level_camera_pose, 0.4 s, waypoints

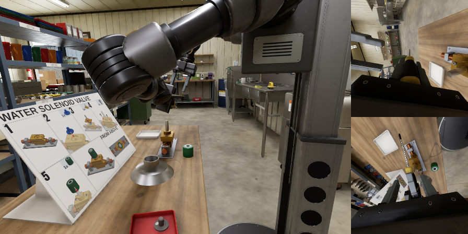R 8 67 875, -35 92 -21, 91 27 -32, 55. L -24 135 849, 18 35 92, -34 90 -27, 30. Camera 336, -1 23 97, 100 3 0
R502517469465592479591527468055 L494534462518535592466590473030

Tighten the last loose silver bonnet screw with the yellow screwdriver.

R502517469466592479592527471055 L494533462518535592466590472000
